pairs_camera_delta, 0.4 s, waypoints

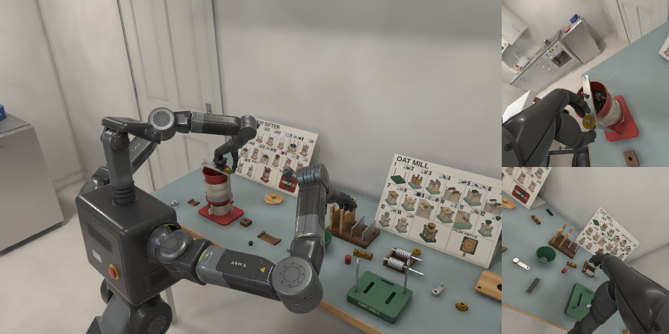R 236 159 1237, 6 89 46, 70 -37 61, 96, tips 13 -27 114, 21 122 114, 4 122 115, -13 123 111, -29 119 91. L -92 6 1637, 3 89 45, 88 18 -43, 33, tips 15 -23 125, 23 -70 125, 6 -71 125, -10 -40 66, -21 -39 59. Base. Camera 991, -6 -89 -46

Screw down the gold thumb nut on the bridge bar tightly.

R: position x=+0 y=+0 z=+0 thumb thumb_x=+2 thumb_y=-1 thumb_z=-1 index index_x=+0 index_y=+0 index_z=-1 middle middle_x=+0 middle_y=+0 middle_z=+0 ring ring_x=+0 ring_y=+0 ring_z=+0 little little_x=+0 little_y=+0 little_z=+0 | L: position x=+0 y=+0 z=+0 grip=-11 thumb thumb_x=+0 thumb_y=-6 thumb_z=-1 index index_x=+0 index_y=+6 index_z=+0 middle middle_x=+0 middle_y=+7 middle_z=+0 ring ring_x=+0 ring_y=+0 ring_z=+0 little little_x=+0 little_y=+0 little_z=-1 | base forward=+0 left=+0 turn_left=+0.0
